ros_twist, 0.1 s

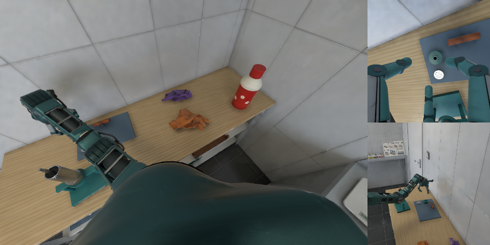R 597 427 174, 20 17 -97, -58 -77 -25, 77, tips 0 -47 152, 40 23 152, -41 23 152. Base. Camera 97 -22 677, 52 -18 -84, -32 -95 0

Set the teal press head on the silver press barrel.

twist: {linear: {x: -0.001, y: 0.000, z: -0.109}, angular: {x: 0.00, y: 0.00, z: 0.00}}
gripper: {position: 0.077}
thumb: {thumb_x: 0.000, thumb_y: 0.000, thumb_z: 0.000}
index: {index_x: 0.000, index_y: 0.000, index_z: 0.000}
middle: {middle_x: 0.000, middle_y: 0.000, middle_z: 0.000}
cmd_vel: {linear: {x: 0.000, y: 0.000}, angular: {z: 0.00}}
